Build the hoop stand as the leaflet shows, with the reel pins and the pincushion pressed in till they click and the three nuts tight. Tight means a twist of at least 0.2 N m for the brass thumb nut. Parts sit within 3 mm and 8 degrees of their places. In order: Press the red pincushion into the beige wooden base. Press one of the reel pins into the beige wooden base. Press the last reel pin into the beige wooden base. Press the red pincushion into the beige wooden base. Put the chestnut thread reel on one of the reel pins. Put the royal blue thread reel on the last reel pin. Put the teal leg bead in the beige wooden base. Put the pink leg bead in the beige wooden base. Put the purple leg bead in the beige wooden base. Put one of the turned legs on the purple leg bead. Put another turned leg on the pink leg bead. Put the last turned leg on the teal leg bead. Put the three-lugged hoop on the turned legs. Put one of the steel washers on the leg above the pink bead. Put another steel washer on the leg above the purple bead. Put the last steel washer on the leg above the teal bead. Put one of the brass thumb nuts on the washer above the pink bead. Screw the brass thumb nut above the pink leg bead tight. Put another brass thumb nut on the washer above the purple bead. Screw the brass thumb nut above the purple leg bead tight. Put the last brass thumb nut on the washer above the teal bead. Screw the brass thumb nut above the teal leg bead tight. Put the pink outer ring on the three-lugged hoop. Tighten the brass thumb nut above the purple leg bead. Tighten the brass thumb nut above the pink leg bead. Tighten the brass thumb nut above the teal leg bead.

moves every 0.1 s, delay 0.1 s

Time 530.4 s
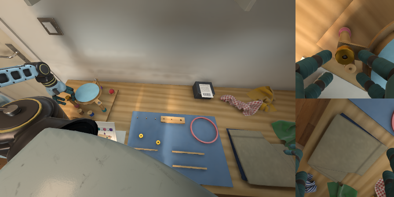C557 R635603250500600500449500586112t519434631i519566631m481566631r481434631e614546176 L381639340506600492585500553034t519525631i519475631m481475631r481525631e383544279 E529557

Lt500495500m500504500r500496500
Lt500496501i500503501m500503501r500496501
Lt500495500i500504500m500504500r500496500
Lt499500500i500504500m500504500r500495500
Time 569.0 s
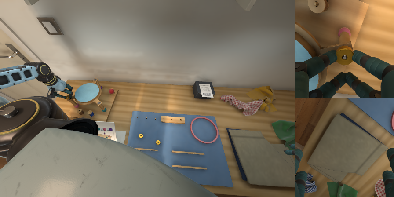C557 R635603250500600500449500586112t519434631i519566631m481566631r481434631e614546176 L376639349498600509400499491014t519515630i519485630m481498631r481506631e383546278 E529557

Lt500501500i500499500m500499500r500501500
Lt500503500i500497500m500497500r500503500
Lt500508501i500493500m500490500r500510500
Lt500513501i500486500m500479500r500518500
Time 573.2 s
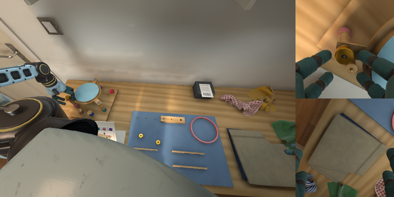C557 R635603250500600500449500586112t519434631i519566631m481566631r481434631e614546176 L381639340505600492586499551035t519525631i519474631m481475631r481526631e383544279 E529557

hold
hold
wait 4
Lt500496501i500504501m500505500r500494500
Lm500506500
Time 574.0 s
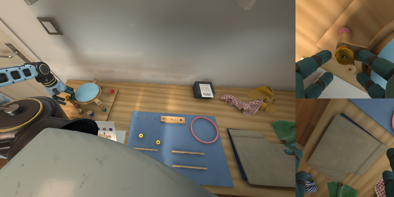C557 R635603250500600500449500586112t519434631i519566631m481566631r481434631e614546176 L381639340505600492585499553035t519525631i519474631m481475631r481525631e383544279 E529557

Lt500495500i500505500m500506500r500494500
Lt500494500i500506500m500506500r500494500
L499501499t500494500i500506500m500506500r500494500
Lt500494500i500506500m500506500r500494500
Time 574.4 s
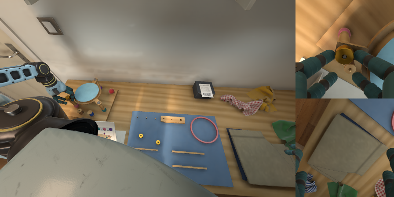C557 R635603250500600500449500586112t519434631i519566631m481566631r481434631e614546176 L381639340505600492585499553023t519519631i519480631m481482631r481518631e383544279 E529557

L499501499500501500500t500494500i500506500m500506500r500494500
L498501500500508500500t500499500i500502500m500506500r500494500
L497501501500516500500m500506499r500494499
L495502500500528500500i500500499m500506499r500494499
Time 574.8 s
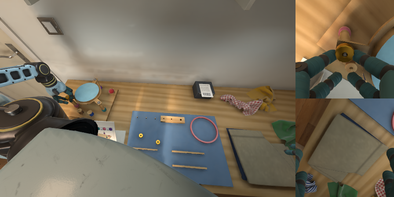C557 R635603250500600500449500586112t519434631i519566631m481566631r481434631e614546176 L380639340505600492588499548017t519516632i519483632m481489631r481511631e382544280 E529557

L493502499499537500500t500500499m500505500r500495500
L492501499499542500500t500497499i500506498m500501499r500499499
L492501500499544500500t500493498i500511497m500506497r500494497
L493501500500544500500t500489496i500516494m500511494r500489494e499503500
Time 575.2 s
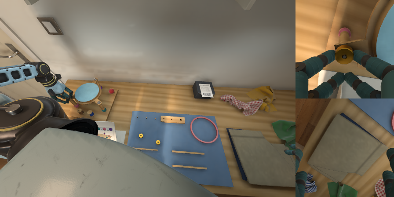C557 R635603250500600500449500586112t519434631i519566631m481566631r481434631e614546176 L378639339501600491600500505017t519516631i519483631m481493631r481507631e383544280 E529557

L493501501500544500500t500489496i500516494m500512494r500488494
L493501502500544500500
L493501504500544500500
L495501506500544500500
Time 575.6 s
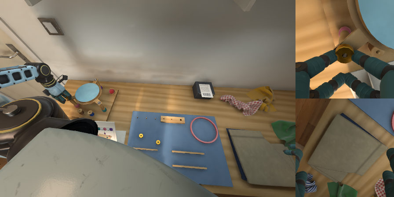C557 R635603250500600501449500586112t519434631i519566631m481566631r481434631e615546176 L375640340496600491588500452012t519514630i519485631m481496629r481504629e383545280 E529557

L496500507500544500500
L496500507500544500500e500502500
L497501506500544500500e500503499
L497501506500544500500
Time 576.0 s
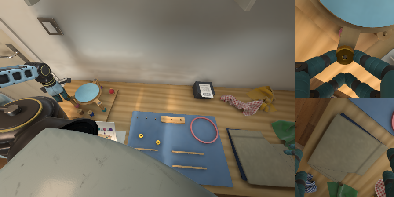C557 R635603250500600500449500586112t519434631i519566631m481566631r481434631e614546176 L373640341492600495550499413013t519515631i519486631m481496629r481504629e383544280 E529557

L499500506500544500500
L501500507500544500500
L504500508500545500500
L506500507500545500500
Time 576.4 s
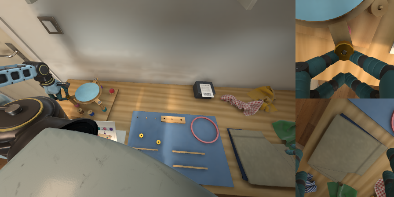C557 R635602250501600500449500586112t519434631i519566631m481566631r481434631e615546176 L371639344490600500498499400008t519511629i519487630m481496629r481505629e384544280 E529557

L507499507500545499500
L508499505500544500500e499503498
L507499504500544500500m500511495r500489495e499504497
L507498503500544500500t500496499i500507497
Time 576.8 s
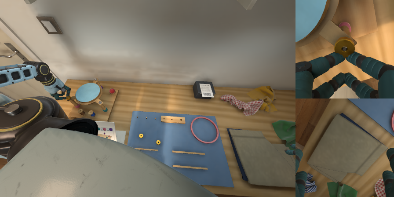C557 R635602250501600500449500586112t519434631i519566631m481566631r481434631e615546175 L372639346492600504445499417000t519508628i519494628m481496629r481504629e383544279 E529557

L507498502500544500500
L508498501500544500500t500497500i500506498r500488495
L509499500500543500500m500512494r500488494
L508499498500538499500t500498499r500487494
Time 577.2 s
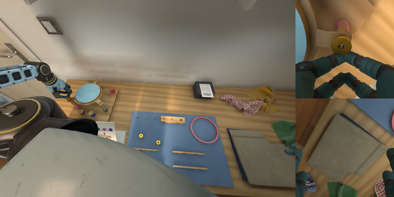C557 R635602250501600500449500586112t519434631i519566631m481566631r481434631e615546175 L374639349495600508409499458000t519505628i519497627m481496630r481504630e383545279 E529557

L506499497500530499500t500496498i500505498m500513494
L504500496500519500500i500505498r500487494
L502500496
hold
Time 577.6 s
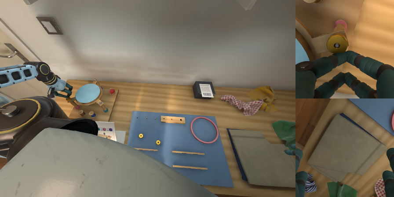C557 R635602250501600500449500586112t519434631i519566631m481566631r481434631e614546175 L376639350498600509400499491000t519506629i519498627m481496630r481504630e383545279 E529557

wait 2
Lt500501500i500499500m500506496r500494496
Lt500510502i500487503m500491500r500508500
Lt500518502i500478504m500480501r500520501
Lt500516501i500476504m500480501r500520501
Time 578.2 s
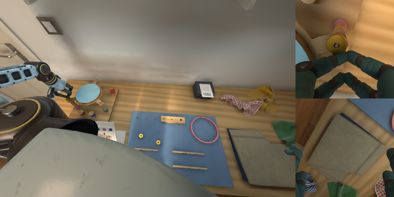C557 R635602250501600500449500586112t519434631i519566631m481566631r481434631e614546175 L376639350498600509400499492000t519509629i519497627m481495630r481505630e383545278 E529557

Lt500510501i500474505
Li500473504m500493500
Li500472504
Li500471503
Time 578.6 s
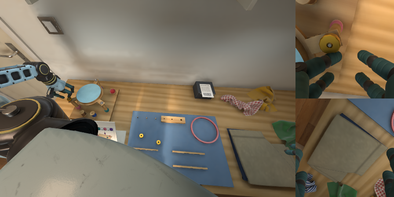C557 R635602250501600500449500586112t519434631i519566631m481566631r481434631e615546176 L376639350498600509400499492022t519525631i519487628m481476631r481524631e384545279 E529557

Li500476502
Li500493501
Li500505500
Li500510500
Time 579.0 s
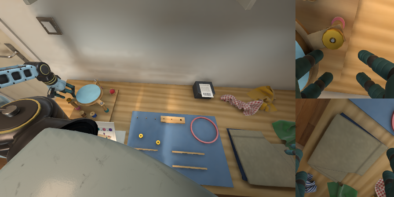C557 R635603250500600500449500586112t519434631i519566631m481566631r481434631e614546175 L376639350498600509400499492047t519526631i519463631m481475631r481525631e383545278 E529557

Li500510500
hold
hold
hold
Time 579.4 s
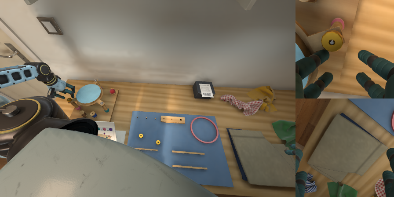C557 R635602250500600500449500586112t519434631i519566631m481566631r481434631e614546176 L376639349498600509400499492038t519526631i519472631m481475631r481525631e383545279 E529557

hold
Li500501500
hold
hold
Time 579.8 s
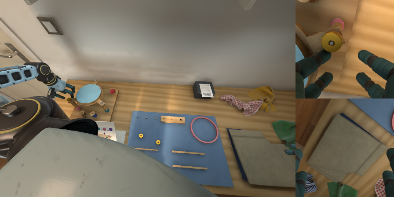C557 R635602250500600500449500586112t519434631i519566631m481566631r481434631e614546176 L376639349498600509400499492036t519526631i519474631m481475631r481525631e383545279 E529557

L500498499
L500496499
L499493500
L499491500500498500500
L500491499500495500500
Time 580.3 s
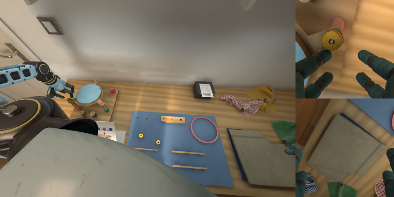C557 R635602250500600500449500586112t519434631i519566631m481566631r481434631e614546176 L376638349498600509400499491035t519526631i519474631m481475631r481525631e383545278 E529557

L502492498500492500500
L502495496500488500500e499501494
L502497495500484500500
L502499493500480499500
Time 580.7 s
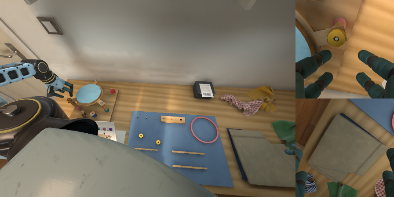C557 R635602250500600500449500586112t519434631i519566631m481566631r481434631e614546176 L376635349497600509402499480035t519526631i519474631m481475631r481525631e382544277 E529557

L503500492500479499500
L503500492500478500500
L503499492500478500500
L502499493500478500500
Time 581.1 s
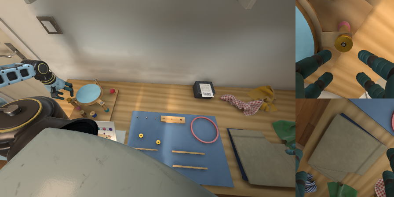C557 R635602250500600500449500586112t519434631i519566631m481566631r481434631e614546176 L377635346495600508411499455035t519526631i519474631m481475631r481525631e382543275 E529557

L502499494500478500500
L501500494500478500500
L500501495500479500500
L499501495500479500500e499503498
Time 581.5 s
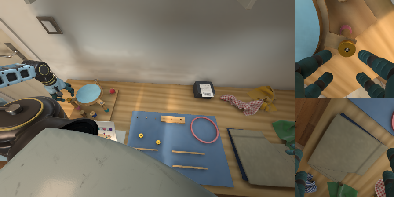C557 R635602250500600500449500586112t519434631i519566631m481566631r481434631e614546176 L378635344493600506427499432035t519526631i519474631m481475631r481525631e382542274 E529557

L499501496500479500500
L498501496500478500500
L498501496500478500500
L498501496500478500500
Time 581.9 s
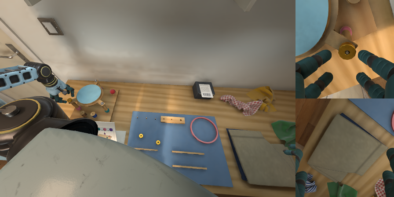C557 R635603250500600500449500586112t519434631i519566631m481566631r481434631e614546176 L377637342491600504448499415035t519526631i519474631m481475631r481525631e382544274 E529557

L499502497500479500500
L499503497500482500500
L499504497500486500500
L500505497500490500500
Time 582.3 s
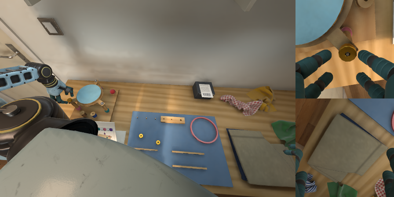C557 R635603250500600500449500586112t519434631i519566631m481566631r481434631e614546176 L377638341491600502470499405035t519526631i519474631m481475631r481525631e382544275 E529557

L500506497
L500505498501497500500
L500503499
hold
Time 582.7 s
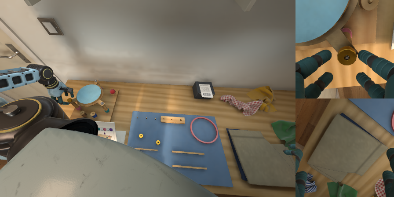C557 R635603250500600500449500586112t519434631i519566631m481566631r481434631e614546176 L377640341491600502477499403035t519526631i519474631m481475631r481525631e382544276 E529557

hold
hold
L498499498500502500500t500497499i500504499m500503499r500497499
L497499497500503500500t500493498i500511497m500509498r500490498
Lt500495500i500505500m500504500r500496500
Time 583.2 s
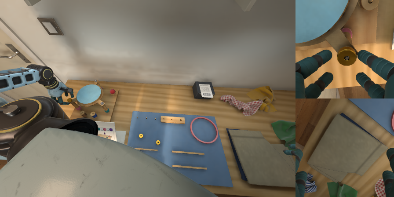C557 R635603250500600500449500586112t519434631i519566631m481566631r481434631e614546176 L377640340491600502477500403032t519524631i519476631m481476630r481524631e382544276 E529557

Lt500496501i500504501m500503501r500497501
Lt500497501i500498501m500502501r500498501
Lt500495500m500503501r500496501
Lt500500499m500504500r500495500
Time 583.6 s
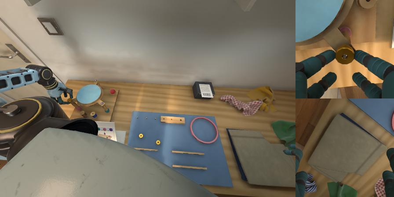C557 R635603250500600500449500586112t519434631i519566631m481566631r481434631e614546176 L376640340491600502475500403024t519519631i519479631m481481631r481519631e382544275 E529557

Lt500501500m500504500r500495500
Lm500505500r500495500
Lm500504500r500495500
Lm500505500r500495500
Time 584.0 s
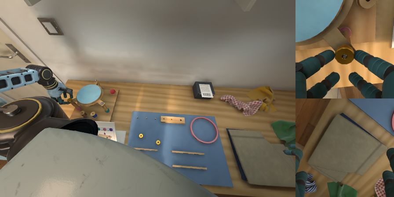C557 R635603250500600500449500586112t519434631i519566631m481566631r481434631e614546176 L376640340491600502475500403025t519520631i519478631m481486631r481513631e382544275 E529557

Lm500505500r500495500
Lm500505500r500495500
Lm500505500r500495500
Lm500505500r500496500
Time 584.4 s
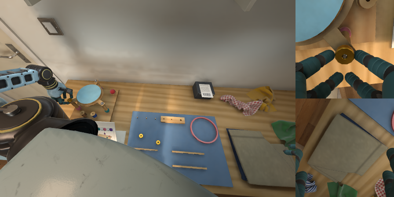C557 R635603250500600500449500586112t519434631i519566631m481566631r481434631e614546176 L376640340491600502475500403025t519520631i519478631m481491631r481507631e382544275 E529557

L500500499500501500500t500497499i500504499m500503499r500497499
L500500500500504500500t500487495i500517494m500515492r500484491
L500500500500507500500t500479491i500529487m500526483r500473482
L501499501500506500500i500529486m500527482r500472481
